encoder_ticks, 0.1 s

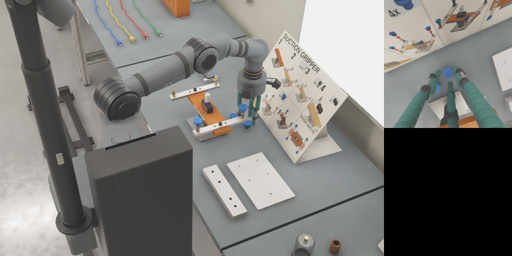R joints 15 63 76 40 -21 76 155, 313 -544 49, 0 0 -100, -96 -27 0, 40. Torso joints 848. Base. Camera -870 225 1273, 67 -31 -67, -41 -91 0
2221,2768,2908,2505,1806,2907,3807,40,848,0,0,2048

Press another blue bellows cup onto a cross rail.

2223,2765,2928,2498,1812,2890,3813,40,848,0,0,2048
